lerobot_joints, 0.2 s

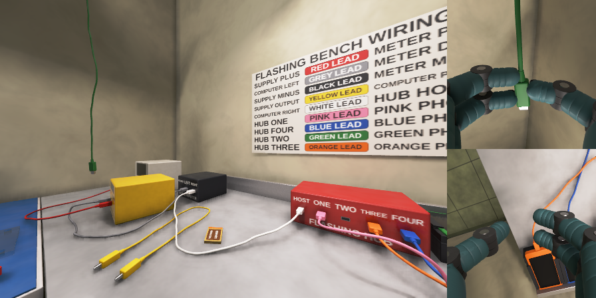R joints 111 108 -67 114 113 -100 -35, 394 -389 217, -1 0 -100, 32 95 0, 23, tips 0 -20 146, 12 19 147, -12 19 147. L joints 122 124 -22 81 -101 84 95, 293 645 681, 92 38 -4, -38 93 1, 6, tips 0 13 129, 12 -10 130, -12 -11 131. Torso joints 407. Base. Head 36 0. Camera 172 53 188, 81 59 0, 59 -81 0
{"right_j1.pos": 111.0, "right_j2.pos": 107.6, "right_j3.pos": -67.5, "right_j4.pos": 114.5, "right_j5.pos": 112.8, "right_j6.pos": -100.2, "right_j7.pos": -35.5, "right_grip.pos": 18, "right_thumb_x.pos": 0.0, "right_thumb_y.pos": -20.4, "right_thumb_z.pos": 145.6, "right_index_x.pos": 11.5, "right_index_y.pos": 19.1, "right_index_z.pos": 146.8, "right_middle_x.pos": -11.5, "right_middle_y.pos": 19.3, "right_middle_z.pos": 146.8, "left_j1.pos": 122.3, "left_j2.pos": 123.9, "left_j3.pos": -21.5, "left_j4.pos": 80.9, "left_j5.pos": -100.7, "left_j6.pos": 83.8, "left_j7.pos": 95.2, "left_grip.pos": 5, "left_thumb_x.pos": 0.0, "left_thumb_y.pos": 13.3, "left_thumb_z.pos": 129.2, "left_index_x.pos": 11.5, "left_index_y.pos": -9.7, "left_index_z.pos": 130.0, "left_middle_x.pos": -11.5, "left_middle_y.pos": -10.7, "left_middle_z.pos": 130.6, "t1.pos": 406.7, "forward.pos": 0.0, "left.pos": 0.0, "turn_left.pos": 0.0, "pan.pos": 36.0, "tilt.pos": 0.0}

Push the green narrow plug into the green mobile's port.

{"right_j1.pos": 111.0, "right_j2.pos": 107.6, "right_j3.pos": -67.5, "right_j4.pos": 114.5, "right_j5.pos": 112.8, "right_j6.pos": -100.2, "right_j7.pos": -35.5, "right_grip.pos": 18, "right_thumb_x.pos": 0.0, "right_thumb_y.pos": -20.4, "right_thumb_z.pos": 145.9, "right_index_x.pos": 11.5, "right_index_y.pos": 19.3, "right_index_z.pos": 146.7, "right_middle_x.pos": -11.5, "right_middle_y.pos": 19.1, "right_middle_z.pos": 146.9, "left_j1.pos": 122.3, "left_j2.pos": 123.9, "left_j3.pos": -21.5, "left_j4.pos": 80.9, "left_j5.pos": -100.7, "left_j6.pos": 83.8, "left_j7.pos": 95.2, "left_grip.pos": 0, "left_thumb_x.pos": 0.0, "left_thumb_y.pos": 6.8, "left_thumb_z.pos": 125.4, "left_index_x.pos": 11.5, "left_index_y.pos": -4.7, "left_index_z.pos": 127.6, "left_middle_x.pos": -11.5, "left_middle_y.pos": -4.7, "left_middle_z.pos": 127.6, "t1.pos": 406.7, "forward.pos": 0.0, "left.pos": 0.2, "turn_left.pos": 0.0, "pan.pos": 35.9, "tilt.pos": 0.0}
